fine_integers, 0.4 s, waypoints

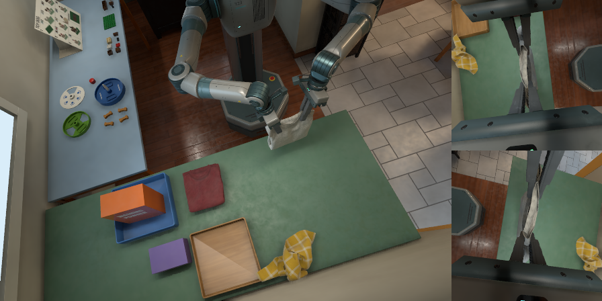R 739 -89 263, 14 26 -96, 99 1 14, 12. L 735 18 295, 15 -25 -96, -99 -2 -15, 9. Base. Camera 1191 -297 1244, -40 -3 -91, 28 95 -16
73852,-8948,26252,-21127,-21650,-4361,1190,73513,1768,29470,21451,-21447,4374,863,0,0,0

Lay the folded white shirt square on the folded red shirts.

73806,-8794,26308,-21125,-21640,-4281,690,73385,1972,29499,21325,-21484,4265,428,570,-1531,-20
